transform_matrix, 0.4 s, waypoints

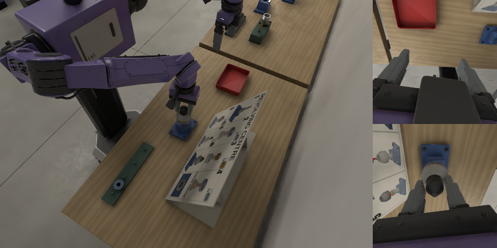R 515 12 138, 0 0 -100, -94 -34 0, 39. L 495 284 274, 0 0 -100, 0 -100 0, 94. Base. Camera 790 -373 809, -29 43 -85, 80 60 3
right matrix: 0.337 -0.941 0.004 0.515 -0.941 -0.337 0.001 0.012 0.000 -0.004 -1.000 0.138; gripper: 0.039
left matrix: 1.000 0.000 0.000 0.495 0.000 -1.000 0.000 0.284 0.000 0.000 -1.000 0.274; gripper: 0.094
base: 0.000 0.000 0.000

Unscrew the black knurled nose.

right matrix: -0.640 -0.768 0.001 0.515 -0.768 0.640 -0.002 0.012 0.001 -0.002 -1.000 0.138
